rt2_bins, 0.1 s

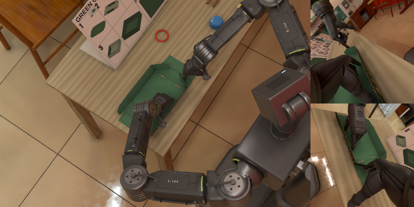R 434 -129 56, -30 -17 -94, 82 46 -35, 61, tips 12 -11 103, 13 89 104, 5 37 62, -8 34 55, -18 33 50. L 472 33 9, 0 -1 -100, 0 100 -1, 63, tips 12 13 102, 13 -89 104, 5 -37 63, -9 -34 56, -18 -33 50. Base. Camera 35 487 1709, 27 -25 -93, -81 -59 -8

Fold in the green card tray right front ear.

0 129 136 128 128 128 128 61 128 128 128 128 128 128 128 128 128 128 128 128 128 128 128 128 128 128 128 128 128 101 128 128 128 128 128 128 128 128 128 128 128 128 128 128 128 128 128 128
